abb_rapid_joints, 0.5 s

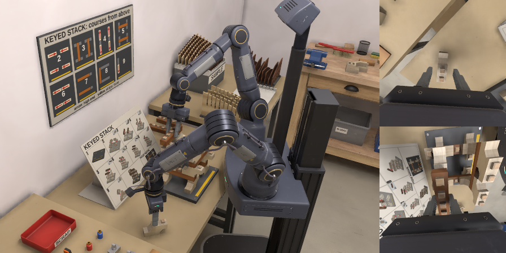R joints -28 22 -5 108 -9 48 144, 418 -49 245, 10 22 -97, -91 42 0, 29. L joints 20 38 11 102 -40 44 37, 463 287 83, 0 0 -100, 31 -95 0, 52. Torso joints 535. Base. Camera 370 1317 1105, -2 -86 -52, -100 -2 6
T_ROB_R: MoveAbsJ [-28.3,22.2,-5.0,108.1,-9.4,47.7,143.6], vmax, fine, tool0;
T_ROB_R: g_MoveTo 28.9;
T_ROB_L: MoveAbsJ [19.6,38.1,11.2,102.0,-40.1,43.8,37.3], vmax, fine, tool0;
T_ROB_L: g_MoveTo 52.1;
Set_torso [535.4];
Set_base [0.0,0.0,0.0];

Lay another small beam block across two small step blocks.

T_ROB_R: MoveAbsJ [-27.8,21.9,-5.1,109.4,-9.4,46.8,142.8], vmax, fine, tool0;
T_ROB_R: g_MoveTo 0.0;
Set_base [0.0,-0.1,0.0];
